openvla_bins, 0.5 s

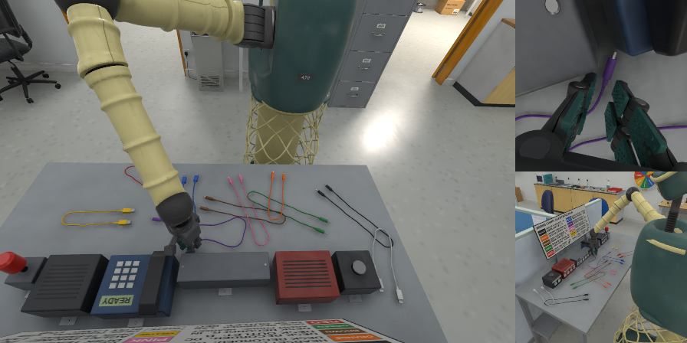R -216 235 742, -6 64 76, -84 -45 31, 23. Base. Camera 1593, 6 -64 -77

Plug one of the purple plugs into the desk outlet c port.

125 138 142 129 128 126 52 128 128 128
